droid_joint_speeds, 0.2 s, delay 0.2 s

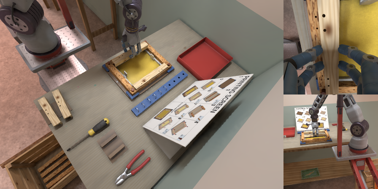R joints -47 25 118 1 36 47, 615 345 894, -1 0 -100, 100 -1 -1, 27, tips 18 -21 145, 18 21 146, -18 21 146, -18 -21 145. Torso joints 380. Base. Camera 1036 -15 1505, -27 35 -90, 65 75 10

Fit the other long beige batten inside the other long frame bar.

[0.00, 0.05, 0.02, 0.00, -0.07, 0.00, 0.91, 0.000, 0.000, 0.000, 0.000, 0.000, 0.000, 0.000, 0.000, 0.000, 0.000, 0.000, 0.000, 0.000, 0.000, 0.000, 0.00]
